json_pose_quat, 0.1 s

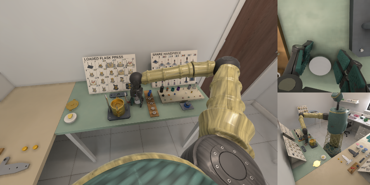R 589 -338 800, 0 0 -100, 74 67 0, 59. Base. Head -33 44. Camera 119 -46 1446, 60 -40 -70, -55 -83 0
{"arm": {"position": [0.589, -0.338, 0.800], "rotation": [0.001, -0.406, -0.914, 0.001], "gripper": 0.059}, "base": [0.000, 0.000, 0.000], "head": [-0.584, 0.768]}

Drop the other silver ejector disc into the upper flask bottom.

{"arm": {"position": [0.588, -0.338, 0.799], "gripper": 0.047}, "head": [-0.581, 0.768]}
